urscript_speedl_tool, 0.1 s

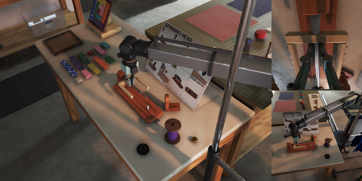R -91 910 999, -5 100 0, 82 4 58, 8. Camera 1011, -5 70 72, 100 7 0

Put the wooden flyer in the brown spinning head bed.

speedl(in_tool([0.018, 0.000, -0.004, 0.00, 0.00, 0.00]), a=5)
rq_move(255)
